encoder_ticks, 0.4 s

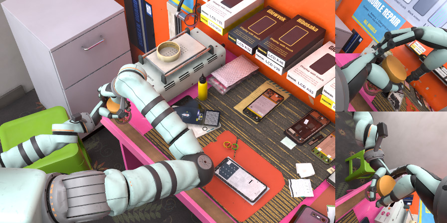R joints 41 59 -17 117 99 -89 6, 498 -219 170, 21 -10 -97, 44 90 0, 75, tips 13 -4 105, 18 83 105, 4 83 105. L joints 46 -4 -46 74 -12 -12 133, 508 -247 142, 1 -100 2, -100 -1 3, 33, tips 15 -8 104, 17 -52 104, 3 -54 104. Torso joints 205. Camera -422 -506 1262, 63 9 -77, 7 -100 -6
2514,2719,1858,3384,3172,1032,2112,75,13,-4,105,18,83,105,4,83,105,2572,2007,1525,2886,1910,1912,3565,33,15,-8,104,17,-52,104,3,-54,104,205

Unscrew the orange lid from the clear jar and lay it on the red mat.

2514,2719,1858,3384,3172,1032,2112,62,13,2,105,18,76,106,4,74,106,2572,2007,1525,2886,1911,1911,3565,18,16,-41,99,17,-28,94,4,-43,99,205
